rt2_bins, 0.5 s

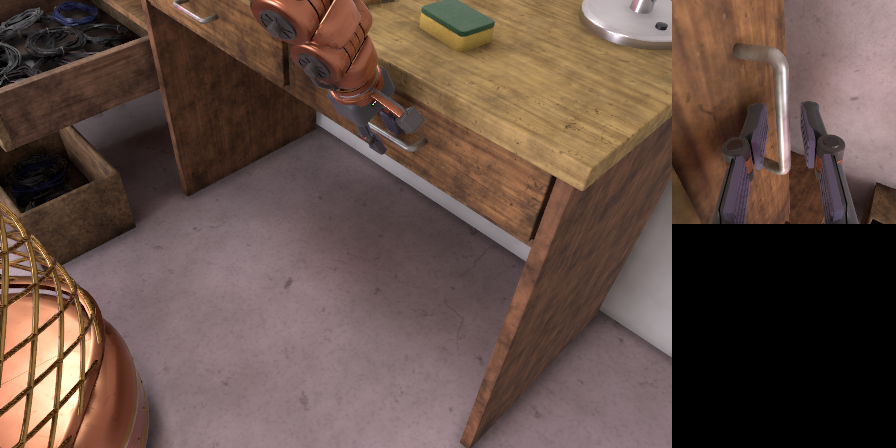R 207 -715 667, 36 -35 -87, -62 61 -50, 26. Camera -506 -659 1188, 71 1 -71, 3 -100 2

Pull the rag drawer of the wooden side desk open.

0 117 139 128 131 132 127 255
